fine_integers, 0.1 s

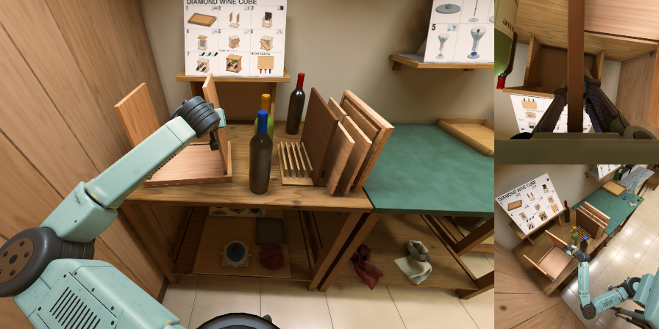R 852 28 217, 88 -9 -47, 3 99 -14, 12. Base. Camera 241 -10 510, 78 -9 -63, -11 -99 0
85212,2791,21673,-521,20633,-1629,1161,0,0,0

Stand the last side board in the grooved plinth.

85212,2791,20573,-492,20560,-1663,0,1,0,0
